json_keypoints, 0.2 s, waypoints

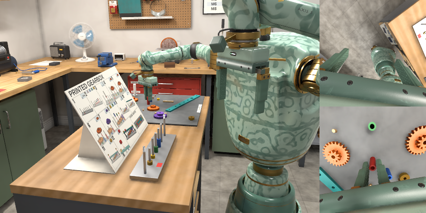R 285 -590 45, 0 0 -100, 22 -98 0, 19. L 486 305 295, 0 0 -100, 0 -100 0, 110. Base. Camera 932 771 490, -44 -84 -31, -88 47 -3
{"right": {"points": [285.6, -590.6, 165.2, 281.2, -571.6, 45.3, 289.8, -609.3, 45.2]}, "left": {"points": [485.7, 304.7, 415.0, 485.6, 239.7, 295.0, 485.5, 369.7, 295.0]}, "base": [0.0, 0.0, 0.000]}

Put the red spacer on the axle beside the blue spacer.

{"right": {"points": [285.9, -590.5, 165.4, 283.6, -580.7, 45.5, 288.0, -600.2, 45.4]}, "left": {"points": [485.9, 304.9, 414.9, 485.8, 239.9, 294.9, 485.7, 369.9, 294.9]}}
